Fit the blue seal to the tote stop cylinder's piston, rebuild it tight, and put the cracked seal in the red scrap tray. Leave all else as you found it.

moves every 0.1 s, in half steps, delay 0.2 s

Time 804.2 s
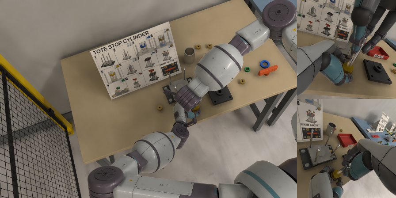C563 R521804399500600500542500591008t521543653i534571654m508572654e599714431 L520831398564565542555499417022t522472653i523415655m509444579e440730284

R504500500500396500500t501492500i500508500m501507500
R502498501499396502500t501497500e591458526
R503500499497396501500e599464523
R503500499497396501500e608472522
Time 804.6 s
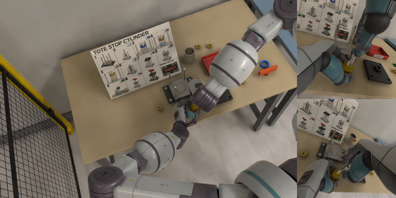C563 R521804399501600501479500598027t521534653i534581654m509581654e613704436 L520831398564565542555499417022t521472653i523415655m509444579e440730284

R500496500497396503500e606472517
R503504499497396501500e591470511
R502496501497398503500e568456499
R499496502497412503500
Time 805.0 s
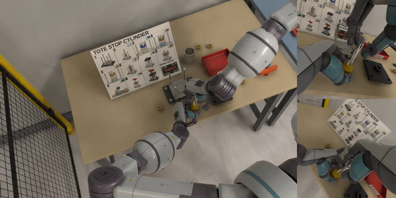C563 R521805398502600501417501556026t521534653i534581654m509581654e632697439 L520831398564565542555499417022t522472653i523415655m509444579e440730284

R500500500495426502500e494424478
R501502498496434500500
R497498501497452501500
R497498503497472501500
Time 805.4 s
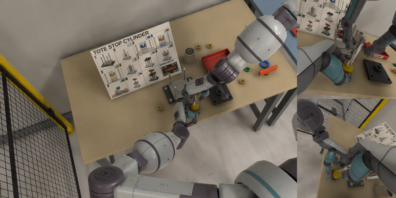C563 R522804398501600501400501490026t521534653i534581654m509581654e631680434 L520831398564565542555499417022t521472653i523415655m509444579e440730284

R498498506497484501500e474468480
R498498504500486500500e516524513
R504502502498486499500e536550528
R502500501498484499500
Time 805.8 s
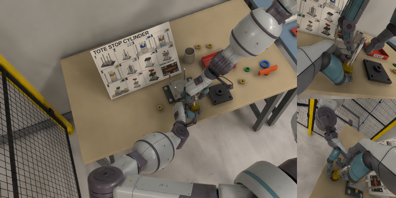C563 R521804398500600501403500476026t521534653i534581654m509581654e626673430 L520831398564565542555499417022t522472653i523415655m509444579e440730284

R501502498500484500500
R499500497500484500500e528548521
R500500500500484500500
R499500502500484500500
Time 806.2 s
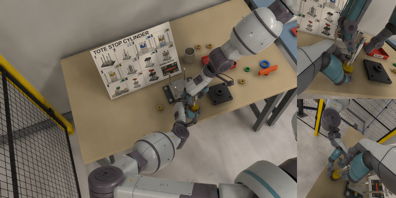C563 R521804398501600501407501464026t521534653i534581654m509581654e633684435 L520831398564565542555499417022t522472653i523415655m509444579e440730284

R499502502498486499500
R500500500498486499500
R500500500500484500500
R500500500500472500500
